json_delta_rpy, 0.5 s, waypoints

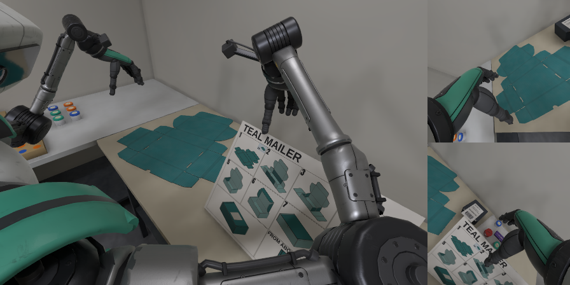R 558 -213 308, 0 1 -100, 100 0 0, 96, tips 15 -12 123, 21 106 124, 4 106 125, -13 107 122, -28 104 102. L 509 312 298, -1 0 -100, -100 0 1, 96, tips 15 12 123, 21 -106 124, 4 -106 125, -13 -107 122, -28 -104 102. Base. Camera 77 -376 576, 66 49 -57, 58 -81 -2

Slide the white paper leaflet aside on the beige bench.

{"right": {"position": {"x": -12.3, "y": 47.2, "z": -11.0}, "rotation": {"roll": 15.0, "pitch": 5.6, "yaw": -2.4}}, "left": {"position": {"x": -0.5, "y": 0.0, "z": 0.8}, "rotation": {"roll": 0.0, "pitch": -0.1, "yaw": 0.0}}, "base": {"forward": -0.2, "left": 0.0, "turn_left": 0.0}}
